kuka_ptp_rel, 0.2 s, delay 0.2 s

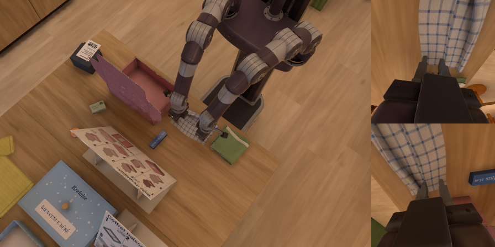R joints -14 74 0 76 0 31 -76, 530 -74 30, -1 0 -100, 100 0 -1, 30. L joints -13 64 17 68 0 31 -76, 524 81 30, 0 0 -100, -100 0 0, 30. Torso joints 809. Base. Camera 968 264 1355, -31 -20 -93, -63 78 4

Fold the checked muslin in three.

; hold
